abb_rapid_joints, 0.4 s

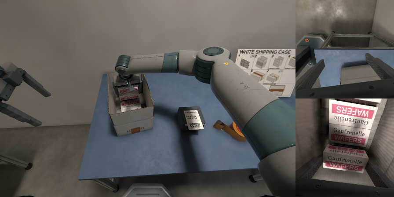R joints 83 1 -102 76 71 -71 68, 669 117 861, 25 6 -97, -22 98 0, 116. L joints 77 84 -67 127 101 -89 -33, 428 409 1046, 5 -20 -98, 97 22 0, 128. Torso joints 736. Base. Head 0 50. Camera 132 3 1456, 64 0 -77, 0 -100 0
T_ROB_R: MoveAbsJ [82.8,0.7,-101.5,76.5,71.2,-70.8,68.3], vmax, fine, tool0;
T_ROB_R: g_MoveTo 116.5;
T_ROB_L: MoveAbsJ [77.0,83.7,-66.8,127.1,101.3,-89.0,-33.2], vmax, fine, tool0;
T_ROB_L: g_MoveTo 128.0;
Set_torso [735.6];
Set_base [0.0,0.0,0.0];
Set_head [0.0,50.1];

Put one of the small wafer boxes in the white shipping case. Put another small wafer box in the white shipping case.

T_ROB_R: MoveAbsJ [82.0,0.6,-101.8,75.9,70.5,-70.2,68.2], vmax, fine, tool0;
T_ROB_R: g_MoveTo 111.0;
T_ROB_L: MoveAbsJ [77.0,83.6,-66.8,127.0,101.3,-89.0,-33.3], vmax, fine, tool0;
